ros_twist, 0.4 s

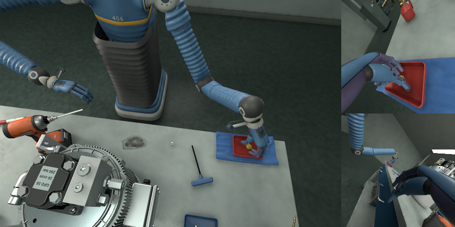R 510 -100 42, 13 60 -79, 17 77 61, 30, tips 15 19 144, 23 64 142, 6 64 142, -10 65 137. L 651 707 27, 0 1 -100, -71 -71 0, 40, tips 15 -14 144, 24 -68 142, 6 -69 142, -9 -31 69. Camera 955 380 837, -46 -5 -88, -13 99 1

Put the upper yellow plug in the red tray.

right_twist: {linear: {x: 0.000, y: 0.000, z: 0.000}, angular: {x: 0.00, y: 0.00, z: 0.00}}
right_gripper: {position: 0.030}
right_thumb: {thumb_x: 0.000, thumb_y: 0.000, thumb_z: 0.000}
right_index: {index_x: 0.000, index_y: 0.000, index_z: 0.000}
right_middle: {middle_x: 0.000, middle_y: 0.000, middle_z: 0.000}
right_ring: {ring_x: 0.000, ring_y: 0.000, ring_z: 0.000}
left_twist: {linear: {x: -0.001, y: 0.000, z: 0.014}, angular: {x: 0.00, y: 0.00, z: 0.00}}
left_gripper: {position: 0.042}
left_thumb: {thumb_x: 0.000, thumb_y: 0.000, thumb_z: 0.000}
left_index: {index_x: 0.000, index_y: 0.000, index_z: 0.000}
left_middle: {middle_x: 0.000, middle_y: 0.000, middle_z: 0.000}
left_ring: {ring_x: 0.000, ring_y: 0.000, ring_z: 0.003}
